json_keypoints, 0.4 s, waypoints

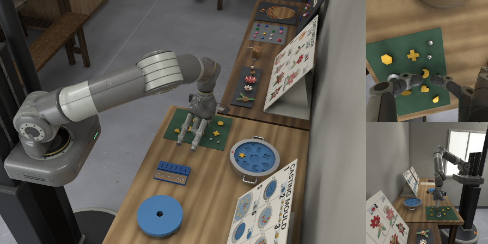R 470 379 29, -3 -7 -100, -32 -95 8, 15, tips 0 -21 158, 30 124 158, 0 18 160, -30 125 157. Camera 658 -706 1122, -17 70 -69, 97 23 -1
{"arm": {"points": [473.0, 388.0, 148.6, 475.4, 396.0, 27.6, 464.2, 362.9, 30.3], "thumb": [0.0, -20.7, 157.6], "index": [30.3, 123.6, 158.0], "middle": [0.0, 17.7, 160.1], "ring": [-30.3, 124.6, 157.0]}}

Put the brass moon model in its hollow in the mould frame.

{"arm": {"points": [472.5, 387.3, 127.4, 474.7, 395.3, 6.5, 464.2, 362.3, 9.1], "thumb": [0.0, -20.5, 157.7], "index": [30.3, 126.0, 156.5], "middle": [0.0, 18.0, 160.2], "ring": [-30.3, 125.3, 156.9]}}
